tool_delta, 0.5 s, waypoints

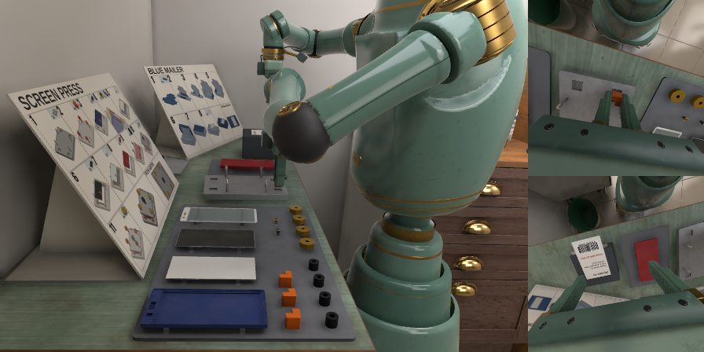R 28 151 1180, 0 100 0, 5 0 -100, 110. L 50 291 874, 0 100 0, 11 0 -99, 17. Base. Camera 334, 2 31 95, 100 -5 0

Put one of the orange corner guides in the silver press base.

R500500500 L500500506500500500494 B500500500
